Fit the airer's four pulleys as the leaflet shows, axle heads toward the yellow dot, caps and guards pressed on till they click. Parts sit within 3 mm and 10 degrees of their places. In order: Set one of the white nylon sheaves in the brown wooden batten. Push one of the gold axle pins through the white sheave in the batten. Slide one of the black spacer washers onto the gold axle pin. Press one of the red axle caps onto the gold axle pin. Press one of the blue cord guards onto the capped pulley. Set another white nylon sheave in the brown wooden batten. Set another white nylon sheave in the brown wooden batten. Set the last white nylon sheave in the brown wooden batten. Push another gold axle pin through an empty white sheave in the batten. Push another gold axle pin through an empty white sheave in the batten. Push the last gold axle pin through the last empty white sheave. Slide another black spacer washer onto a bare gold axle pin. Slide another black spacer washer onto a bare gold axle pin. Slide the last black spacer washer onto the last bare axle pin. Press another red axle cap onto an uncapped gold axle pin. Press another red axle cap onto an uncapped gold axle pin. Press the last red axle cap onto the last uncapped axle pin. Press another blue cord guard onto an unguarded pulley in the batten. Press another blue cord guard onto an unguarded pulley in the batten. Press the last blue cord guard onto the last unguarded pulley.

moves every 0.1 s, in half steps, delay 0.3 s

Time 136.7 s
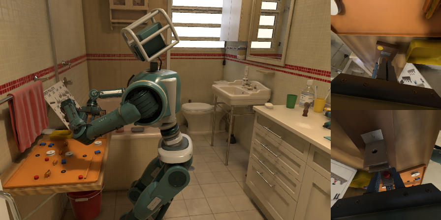C517 R381636591492582444599500486032e454590648 L377629576507580560401501511007e414601483

R501478453514470501500 L516494386493496501500
R502498445516466499500 L515494387493496498500
R500502443517464501500e443498463 L518492385493496498500
R502504442515464502500 L518492385492498500500
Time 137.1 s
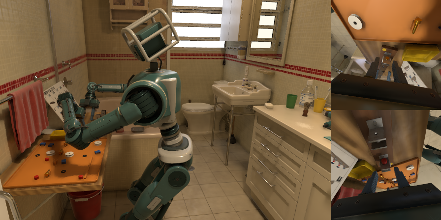C517 R381624589497584446600500494045e450586647 L380620559505582557400501508036e413601467

R503504441515464505500 L516496386492498500500
R502504442515466505500 L513494389493496498500
R500502443515466505500 L512490387493496498500
R502504445514466506500 L513490389493496501500
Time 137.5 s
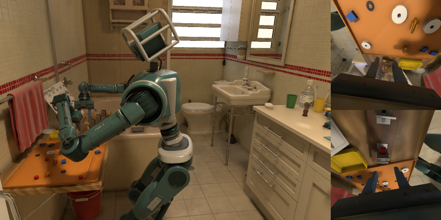C517 R381624577509590457598500520045e439587639 L383618535503585553400501505036e417603448

R502506445515464508500 L514492390493496501500
R501506448514464509500 L516494392493496498500
R499506448512464511500 L516494389493496498500
R500504446512466511500 L516494386493496498500
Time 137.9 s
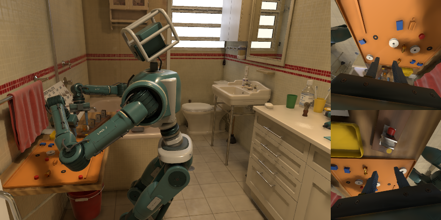C517 R382625565515595471590500545045e428586630 L386616511501587548400501502036e424601429

R502502445512466511500 L515494385492496500500
R503502446511466512500 L514492390492496500500
R504504448509464513500 L515490403493496498500
R504504448509464513500 L511494428
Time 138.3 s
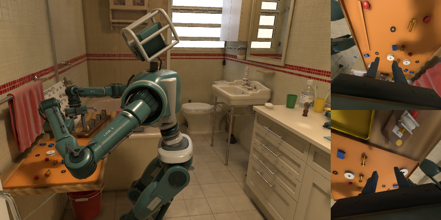C517 R382626554514598484575500567045e420585619 L389615488500590544400501498036e436596413

R504506448509466513500 L505498452497498500500
R503506446508466515500 L501500475
R502504445505464514500 L500500492
R500502446505466514500
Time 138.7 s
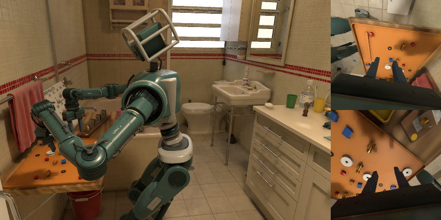C517 R383627543507600495554500584045e415584609 L392613467499592540400501496036e448589402

R500504446503466516500
R502508445503464516500
R502508445502464517500
R502506442501466516500
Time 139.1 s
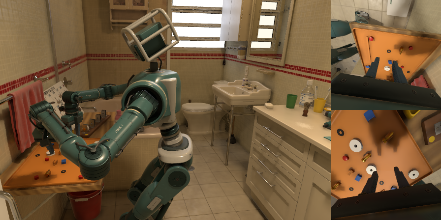C517 R383628532497600501531500595045e412582599 L393613464499592539400501495036e450587400

R502504442501466516500
R502504442499464517500
R502504445496464517500
R500504446496466517500
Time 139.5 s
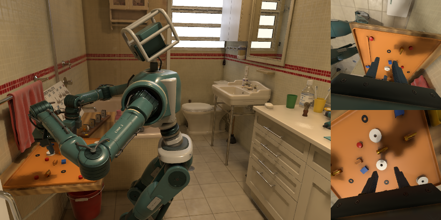C517 R383630520485599500505501600045e410582591 L393613464499592539400501495036e450587400

R500508449498466515500
R494524452495470512500
R488540457495476510500
R487540474497486505500
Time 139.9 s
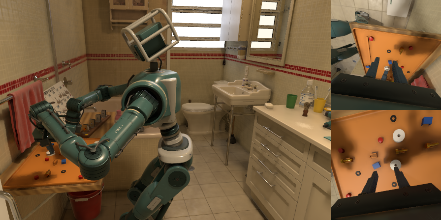C517 R383631508474596494479501598045e409581584 L393613464499592539400501495036e450587400

R491530490
R495516497
R497508500
hold
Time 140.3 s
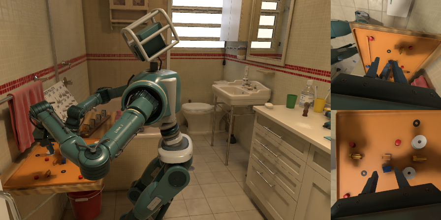C517 R381637499469594487462501592045e410584579 L393613464499592539400501495036e450587400

hold
R500500500
hold
hold
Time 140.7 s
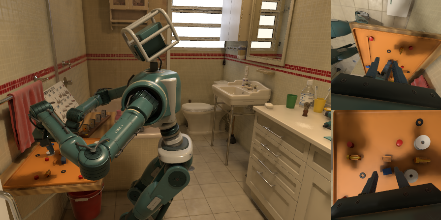C517 R380640499469594486462501592045e410585579 L393613464499592539400501495036e450587400

R500510500
R499522501
R499528501
R499524501
R499514501
hold
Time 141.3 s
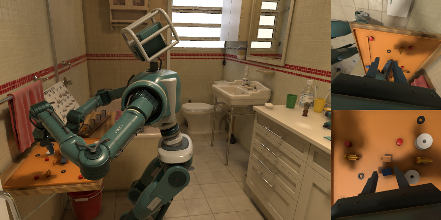C517 R380643499469594486462501592045e411586579 L393613464499592539400501495036e450587400

hold
R500500500500500500472
hold
hold
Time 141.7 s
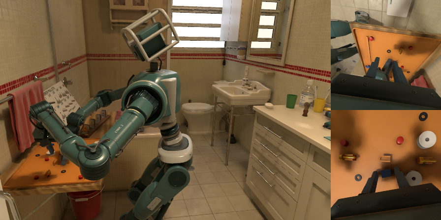C517 R379645499469594486462501592045e411588579 L393613464499592539400501495036e450587400

hold
hold
hold
hold
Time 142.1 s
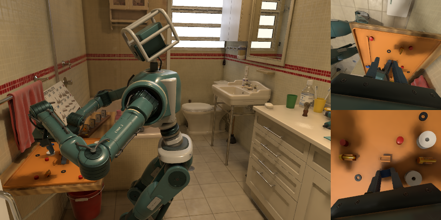C517 R379645500469594486462501592026e411588579 L393613464499592539400501495036e450587400

hold
R500484500
R503464503
R507446520501502501500
R510442544504506502500
R506452575507512502500
R500466599507518502500
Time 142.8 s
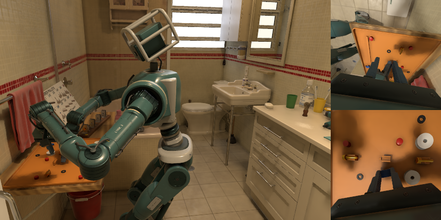C517 R380642500469594486462501592026e411586579 L393613464499592539400501495036e450587400

R495474612510520502500
R494476613510522502500
R497478613510522502500
R500480610511520501500
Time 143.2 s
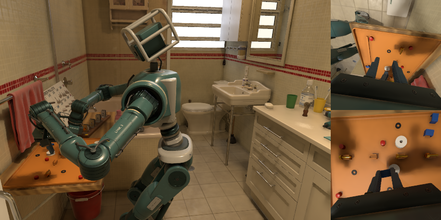C517 R381631514466594492469497595026e410581591 L393613464499592540400501495036e450587400

R500480610511520501500
R500480610510522499500
R497480613510520499500
R490478614510520499500
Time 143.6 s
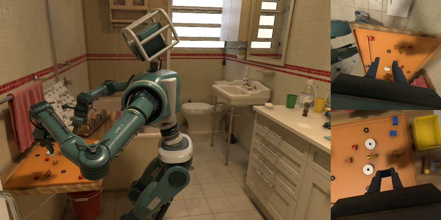C517 R381626538464593503484490598026e413577608 L393613464499592539400501495036e450587400

R490476611510520499500
R490478609508520500500
R495496599508518500500e537484547
R497518583508516500500
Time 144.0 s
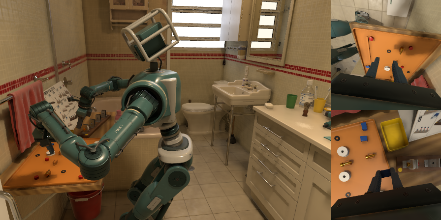C517 R380622561466593515499483599026e420574624 L393613464499592539400501495036e450587400

R499532550
R500534518501504499500
R503522503
hold
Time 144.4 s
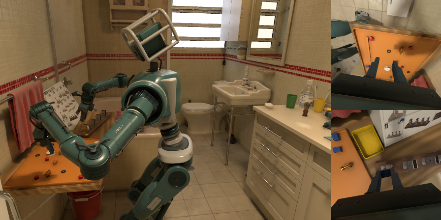C517 R379621582468591525512478597026e428571635 L393613464499592539400501495036e450588400

hold
hold
hold
hold
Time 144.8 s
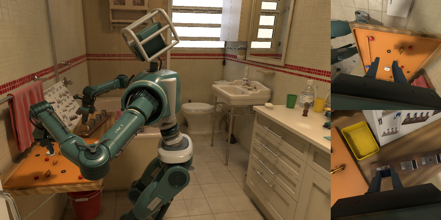C517 R379625585469591526514477596026e430573636 L393613464499592539400501495036e450588400

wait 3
R499508499
R499514499
R500516500
R503512503
R501506504499498501500
R501504504493498501500
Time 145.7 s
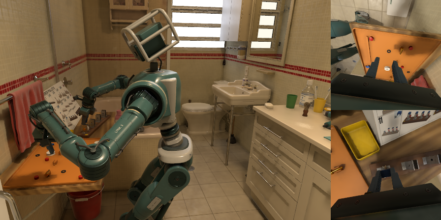C517 R379627584469591526514477596026e430573635 L393613464499592539400501495036e450588400

R501502504483500502500
R501502504473500503500
R500502503473500503500
R500504500476502503500
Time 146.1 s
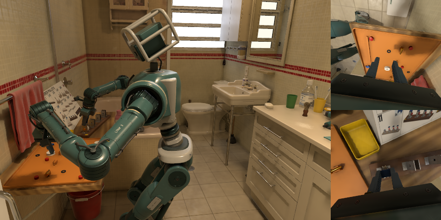C517 R379629585468592523513481597026e431574637 L393613464499592539400501495036e450588400

R500508500486502502500
R500510500
R499506499
hold
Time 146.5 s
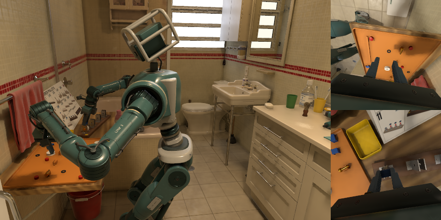C517 R379630585466594505514499599026e438575643 L393613464499592539400501495036e450588400

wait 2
R500506500
R500510500
R500512500
R500514500499500499500
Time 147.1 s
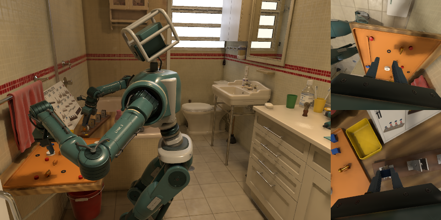C517 R379631585466594505514500599026e439575643 L393613464499592539400501495036e450588400

hold
hold
hold
R500506500
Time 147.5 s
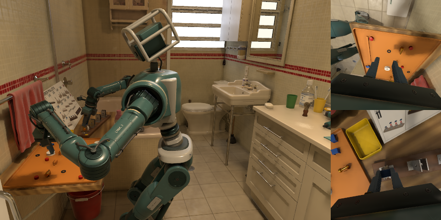C517 R379631585466594505514500599026e439576643 L393613464499592539400501495036e450587400

R501498499
hold
R500496497
hold
hold
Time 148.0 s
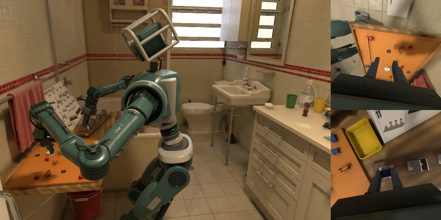C517 R379631585466594504514500599026e439576643 L392613464499592539400501495036e450588400

hold
R501496499500500500516
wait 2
R500500500500500500500
hold
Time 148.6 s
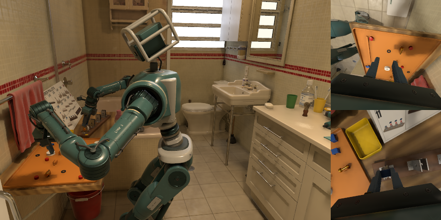C517 R379631585466594504514501599031e439576643 L392613464499592539400501495036e450588400

hold
R500492500
R499478501
R499466490500494503506
R503462470500482508500
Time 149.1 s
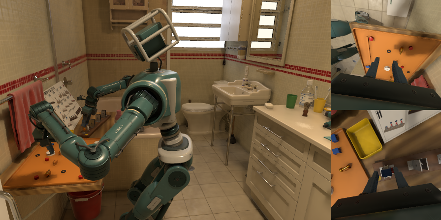C517 R379630585466594504514501599042e439576643 L393613464499592539400501495036e450588400

R504474453501474513500
R500492443501468516500e488496492
R501506438499466517500
R502508439499468517500
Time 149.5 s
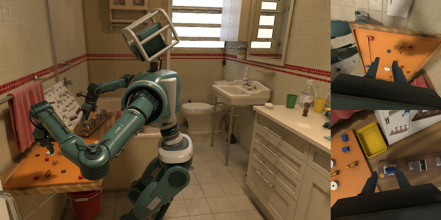C517 R379623581462593501505501600048e439574643 L393613464499592539400501495036e450588400

R505508442498468515500
R505508442495466515500
R505510442493466517500
R506510441493468517500
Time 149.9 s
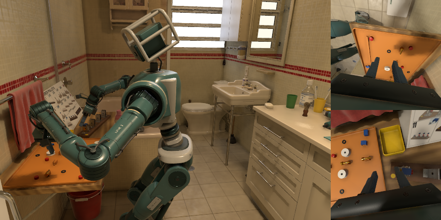C517 R379624568452587491481500598048e436575641 L393613464499592539400501495036e450588400

R506508441492468515500
R503508441491466514500
R503508444491466514500
R505508442491466514500e493510490
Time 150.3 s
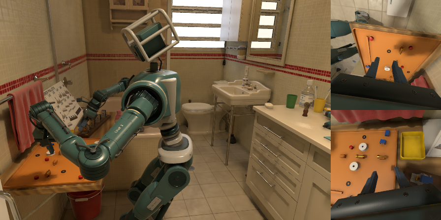C517 R380626556446581475458501591048e435578639 L393613464499592539400501495036e450588400

R505506442489468512500e492510488
R505508442489468512500e492512488
R505510442487468512500e491512487
R503506444487466512500
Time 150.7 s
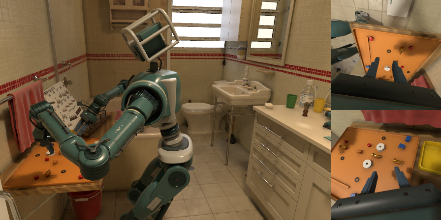C517 R381628544447573456437501577048e434581637 L393613464499592539400501495036e450588400

R500510441487466509500
R496518436487468509500
R493532439490476507500
R492540446493486504500
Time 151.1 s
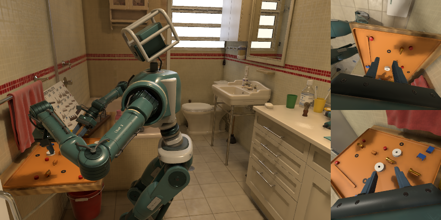C517 R381630531455564438420501559048e432584634 L393613464499592539400501495036e450588400

R491538460496494501500
R493528477
R495516488e491500487
Re495498494
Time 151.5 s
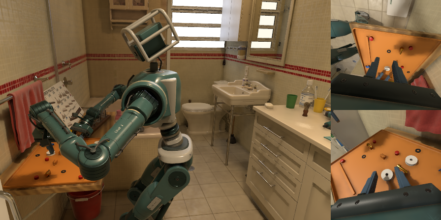C517 R379637518463558427411501546048e426588627 L393613464499592539400501495036e450588400

R499502499
hold
hold
hold
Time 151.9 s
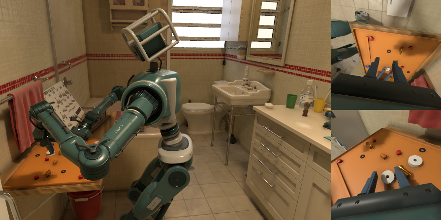C517 R378640516463557427411501546048e425589623 L393613464499592539400501495036e450588400

R500510500
R500520500
R500524500
R499522499
R500514500
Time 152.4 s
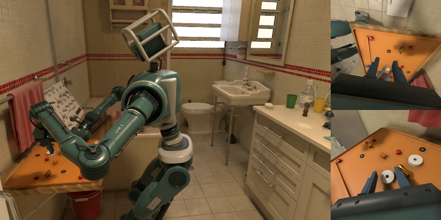C517 R378642516463557427411501546048e425590623 L393613464499592539400501495036e450588400

R500506500
hold
R500500500500498500488
hold
